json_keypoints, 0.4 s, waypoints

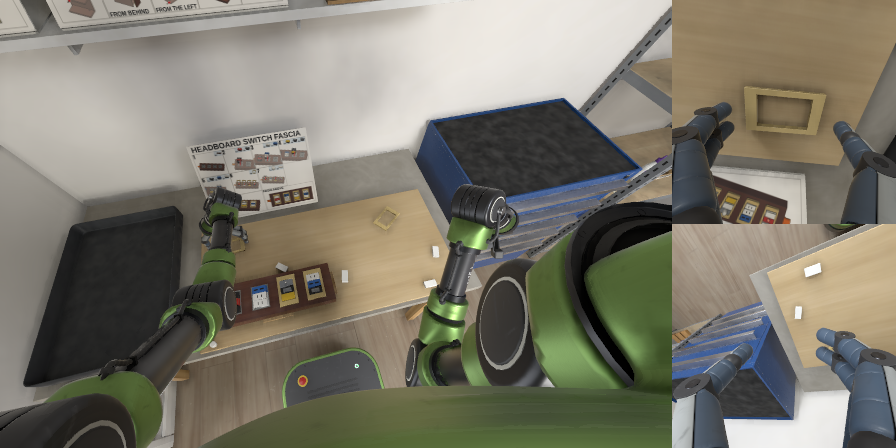R 340 -464 289, 16 -19 -97, 25 96 -14, 70, tips 0 -44 146, 12 43 147, -12 43 147. L 625 259 53, 0 0 -100, -3 100 0, 112, tips 0 65 146, 12 -64 146, -12 -64 147. Base. Head -14 59. Camera 100 -17 922, 50 -12 -86, -24 -97 0
{"right": {"points": [321.2, -441.5, 405.7, 328.7, -506.9, 295.7, 351.5, -420.6, 282.9], "thumb": [0.0, -43.9, 145.6], "index": [11.5, 43.3, 146.6], "middle": [-11.5, 43.4, 147.1]}, "left": {"points": [625.1, 259.3, 172.6, 623.2, 325.0, 52.5, 627.7, 193.3, 52.6], "thumb": [0.0, 65.1, 145.7], "index": [11.5, -64.0, 146.4], "middle": [-11.5, -63.6, 146.8]}, "base": [0.0, 0.0, 0.000], "head": [-0.243, 1.029]}

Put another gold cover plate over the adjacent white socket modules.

{"right": {"points": [321.1, -441.5, 405.7, 328.6, -507.1, 295.7, 351.5, -420.4, 282.9], "thumb": [0.0, -44.3, 144.9], "index": [11.5, 43.3, 146.7], "middle": [-11.5, 42.6, 146.4]}, "left": {"points": [625.0, 258.0, 146.9, 621.9, 324.1, 27.0, 626.5, 192.1, 26.8], "thumb": [0.0, 65.3, 145.7], "index": [11.5, -64.2, 147.1], "middle": [-11.5, -63.9, 146.7]}, "base": [0.0, -0.2, 0.000], "head": [-0.240, 1.029]}
